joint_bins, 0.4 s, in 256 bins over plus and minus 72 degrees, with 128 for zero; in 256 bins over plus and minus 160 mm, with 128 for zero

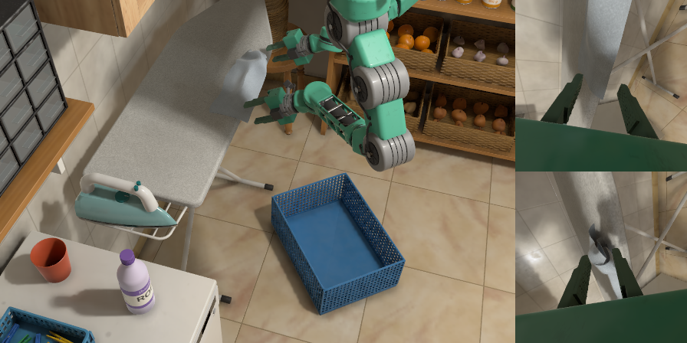R joints -51 -51 8 127 103 69 149, 309 -131 929, 86 -9 -50, -50 5 -87, 36. L joints -49 -56 12 119 103 55 157, 299 128 888, 87 -1 -50, -50 1 -87, 60. Torso joints 391. Base. Camera -123 1463 2218, 19 -63 -76, -96 -29 0

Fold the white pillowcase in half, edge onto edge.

142 136 128 120 136 115 123 89 137 132 129 125 134 120 123 146 128 128 128 128
